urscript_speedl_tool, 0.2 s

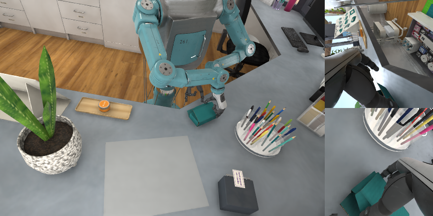R 361 717 673, -23 94 24, 66 33 -68, 59, tips 15 -3 125, 15 98 126, 6 43 74. L 279 738 755, 6 64 -77, 100 1 9, 54, tips 16 0 124, 15 -94 125, 6 -44 74. Base. Camera 773, 9 74 67, 99 -12 0

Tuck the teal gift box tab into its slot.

speedl(in_tool([0.000, 0.000, 0.000, 0.00, 0.00, 0.00]), a=5) # right
rq_move(145) # right
set_thumb([0.001, 0.039, 0.002]) # right
set_index([0.000, -0.034, 0.003]) # right
set_middle([0.001, 0.000, -0.012]) # right
speedl(in_tool([0.000, 0.000, 0.000, 0.00, 0.00, 0.00]), a=5) # left
rq_move(110) # left
set_thumb([0.000, 0.000, 0.000]) # left
set_index([0.000, 0.000, 0.000]) # left
set_middle([0.000, 0.000, 0.000]) # left
set_base([0.000, 0.000, 0.00])
